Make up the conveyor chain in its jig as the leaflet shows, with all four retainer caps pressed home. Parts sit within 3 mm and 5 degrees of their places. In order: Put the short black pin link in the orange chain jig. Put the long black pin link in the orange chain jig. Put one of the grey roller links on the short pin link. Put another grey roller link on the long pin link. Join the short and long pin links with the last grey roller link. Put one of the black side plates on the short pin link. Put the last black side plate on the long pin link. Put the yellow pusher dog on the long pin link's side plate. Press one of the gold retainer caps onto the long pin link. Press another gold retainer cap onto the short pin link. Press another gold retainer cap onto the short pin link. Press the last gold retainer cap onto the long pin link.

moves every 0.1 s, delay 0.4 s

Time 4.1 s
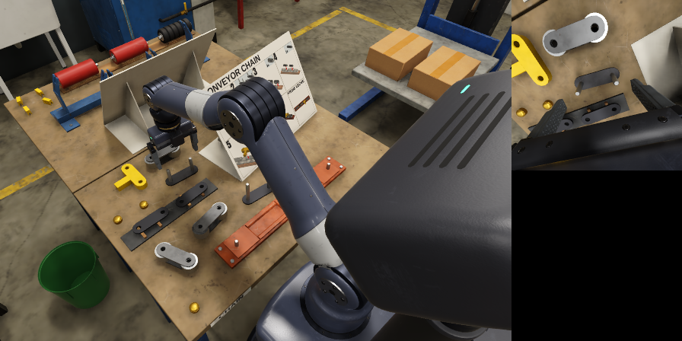C550 R443694421500600500579500561110e499602367

hold
R501498499
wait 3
R502507499500501500500
R502515498
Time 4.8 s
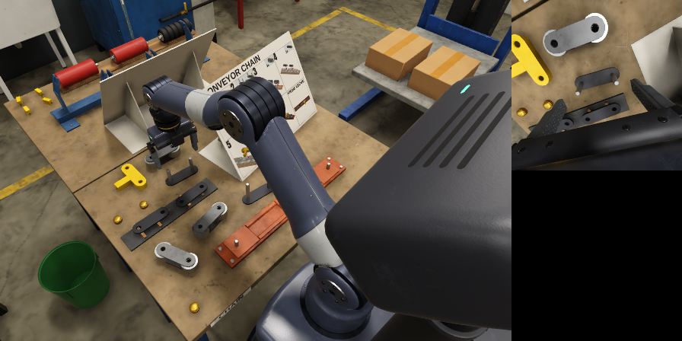C550 R443693421500600500579500561110e499602367

R501520499
R501521500
R501519500
R501514500501500500500
R501510499
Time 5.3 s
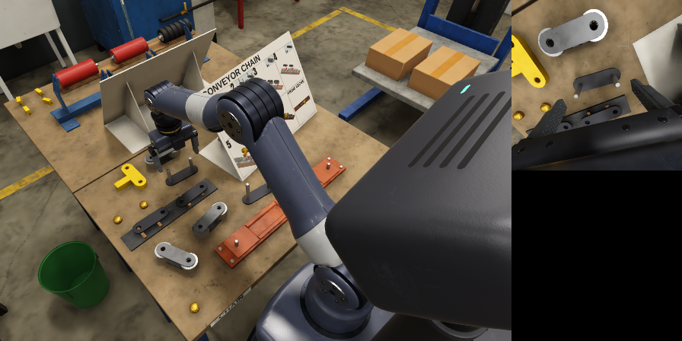C550 R443697421500600500580500561110e499603368

R501507499
hold
hold
hold
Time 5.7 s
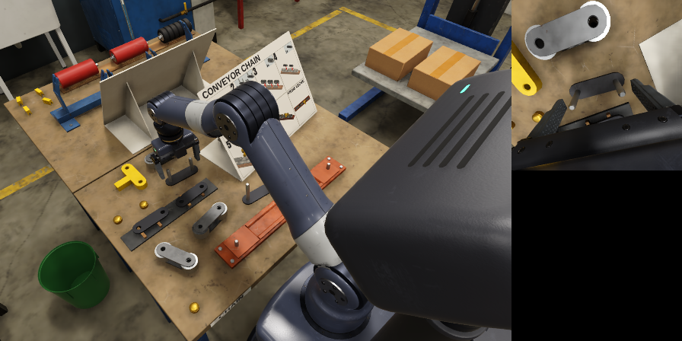C550 R443705421500600500580500561110e497606370

R501499500500500500460
R501500500500500500460
R501500499500500500460
R501499499500500500460
R501498499500500500460
